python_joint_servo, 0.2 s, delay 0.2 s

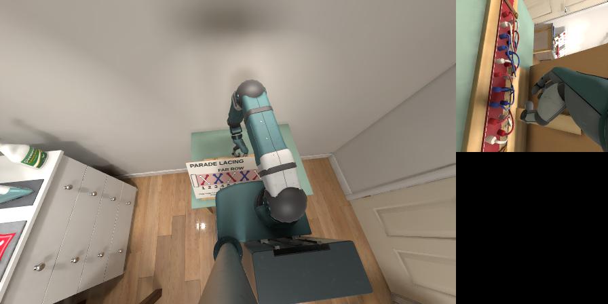R joints -9 69 91 69 133, 384 69 103, -41 38 -83, -70 -71 2, 11, tips 17 29 106, 18 65 107, 6 43 74. Torso joints 833. Base. Head -6 63. Camera 3 167 965, 45 -4 -89, -10 -100 0
arm.servo_j([-0.165, 1.206, 1.589, 1.209, 2.313])
arm.gripper.move(0.011)
arm.move_thumb(0.017, 0.029, 0.106)
arm.move_index(0.018, 0.065, 0.107)
arm.move_middle(0.006, 0.043, 0.074)
torso.move(0.833)
base.move(0.000, 0.000, 0.000)
head.move(-0.098, 1.101)

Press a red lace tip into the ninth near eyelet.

arm.servo_j([-0.342, 1.245, 1.611, 1.026, 2.536])
arm.gripper.move(0.010)
arm.move_thumb(0.016, 0.026, 0.106)
arm.move_index(0.019, 0.057, 0.108)
